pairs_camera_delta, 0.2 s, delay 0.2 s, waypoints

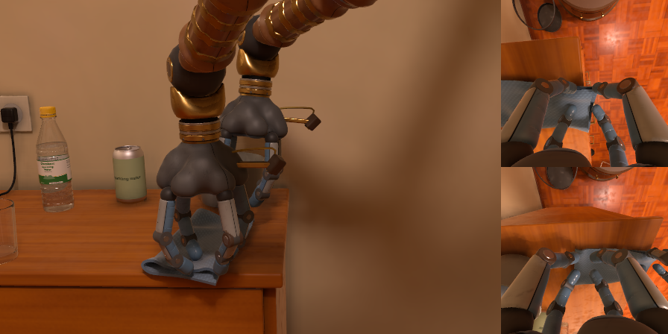R -9 50 1062, -9 99 12, -78 0 -63, 35, tips 0 -27 179, 27 0 179, 0 27 179, -26 0 179. L -65 135 877, 4 97 24, 58 17 -79, 50, tips 0 34 179, 35 0 178, 0 -35 179, -35 0 179. Camera 369, -3 -97 -24

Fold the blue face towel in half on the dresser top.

R: position x=-14 y=+17 z=-2 rotation rx=+5.8 ry=+7.8 rz=-4.5 grip=-1 thumb thumb_x=+0 thumb_y=+0 thumb_z=+0 index index_x=+1 index_y=+0 index_z=-1 middle middle_x=+0 middle_y=+0 middle_z=+0 ring ring_x=-1 ring_y=+0 ring_z=+0 | L: position x=+0 y=+0 z=+0 rotation rx=+0.3 ry=-0.3 rz=+0.3 grip=+1 index index_x=+0 index_y=+0 index_z=+0 middle middle_x=+0 middle_y=+0 middle_z=+0 ring ring_x=+0 ring_y=+0 ring_z=+0
